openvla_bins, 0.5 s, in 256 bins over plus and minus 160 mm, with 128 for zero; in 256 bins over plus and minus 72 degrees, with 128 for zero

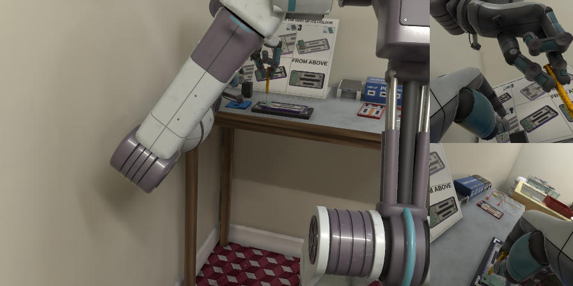R 171 -226 1456, 11 89 43, 95 4 -31, 0, tips 22 46 153, 25 67 155, 9 56 78. L 85 -233 1548, 43 5 90, 1 100 -6, 0, tips 22 -45 154, 25 -71 155, 9 -55 93. Base. Camera 1254, 3 -93 -37

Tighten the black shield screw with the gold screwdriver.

128 128 128 128 133 130 1 128 128 128 128 128 128 128 128 128 128 128 128 128 128 128 1 128 128 128 128 128 128 128 128 128 128 128 128
